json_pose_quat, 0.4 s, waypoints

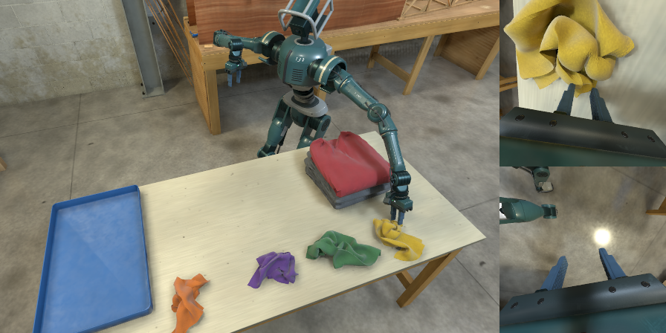R 322 -229 1085, 9 0 -100, 98 17 9, 60. L 257 832 824, 13 33 -93, -32 -88 -36, 29. Base. Camera 1277 996 1938, -47 -54 -70, -75 66 0
{"right": {"position": [0.322, -0.229, 1.085], "rotation": [0.036, 0.644, 0.764, 0.030], "gripper": 0.060}, "left": {"position": [0.257, 0.832, 0.824], "rotation": [0.179, -0.968, 0.172, -0.038], "gripper": 0.029}, "base": [0.000, 0.000, 0.000]}

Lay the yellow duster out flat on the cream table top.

{"right": {"position": [0.321, -0.228, 1.085]}, "left": {"position": [0.257, 0.832, 0.820], "gripper": 0.010}}
